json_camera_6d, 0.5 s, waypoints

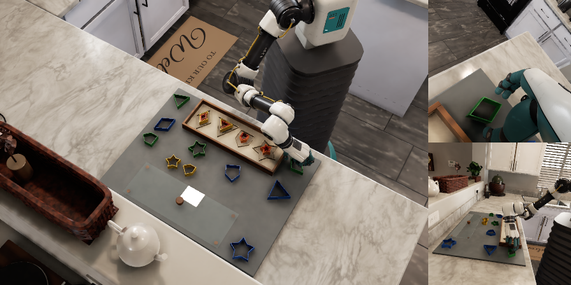R 309 64 1809, -1 53 85, 98 19 -11, 57, tips 16 11 124, 23 83 125, 6 83 125, -10 40 66, -21 39 59. Base. Camera 1642, 1 -53 -85
{"arm": {"position": [0.309, 0.064, 1.809], "rotation": [0.219, -0.826, 0.519, 0.976, 0.190, -0.111], "gripper": 0.057, "thumb": [0.016, 0.011, 0.124], "index": [0.023, 0.083, 0.125], "middle": [0.006, 0.083, 0.125], "ring": [-0.010, 0.040, 0.066], "little": [-0.021, 0.039, 0.059]}, "base": [0.000, 0.000, 0.000]}

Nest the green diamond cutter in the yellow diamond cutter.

{"arm": {"position": [0.318, 0.079, 1.822], "rotation": [0.045, -0.847, 0.530, 0.999, 0.041, -0.018], "gripper": 0.057, "thumb": [0.016, 0.011, 0.124], "index": [0.024, 0.083, 0.125], "middle": [0.006, 0.083, 0.125], "ring": [-0.010, 0.040, 0.066], "little": [-0.021, 0.039, 0.059]}, "base": [0.000, 0.000, 0.000]}
